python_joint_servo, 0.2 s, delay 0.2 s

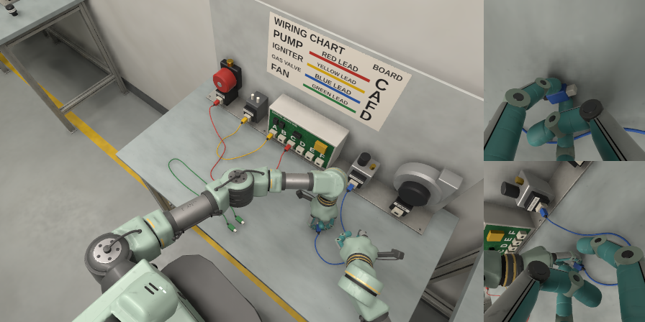R joints 61 44 -51 126 75 -100 -103, 566 -158 1037, 71 26 -66, -62 -22 -75, 36, tips 0 29 102, 22 12 146, -22 12 147. L joints 78 -3 -81 44 120 -107 -58, 576 -46 877, -16 -14 -98, 73 65 -21, 23, tips 0 -29 102, 13 -5 149, -14 -5 149. Torso joints 376. Base. Camera 155 -128 1896, 35 39 -85, 71 -71 -3
right.servo_j([1.058, 0.760, -0.898, 2.197, 1.313, -1.740, -1.791])
right.gripper.move(0.036)
right.move_thumb(0.000, 0.029, 0.102)
right.move_index(0.022, 0.012, 0.146)
right.move_middle(-0.022, 0.012, 0.147)
left.servo_j([1.359, -0.049, -1.408, 0.776, 2.103, -1.872, -1.016])
left.gripper.move(0.023)
left.move_thumb(0.000, -0.029, 0.102)
left.move_index(0.013, -0.005, 0.149)
left.move_middle(-0.014, -0.005, 0.149)
torso.move(0.376)
base.move(0.000, 0.000, 0.000)

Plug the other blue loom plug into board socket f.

right.servo_j([1.124, 0.689, -0.941, 2.220, 1.358, -1.828, -1.680])
right.gripper.move(0.037)
right.move_index(0.021, 0.012, 0.146)
left.servo_j([1.387, 0.089, -1.357, 0.978, 2.110, -1.824, -1.014])
left.gripper.move(0.008)
left.move_index(0.002, -0.002, 0.144)
left.move_middle(-0.002, -0.003, 0.145)
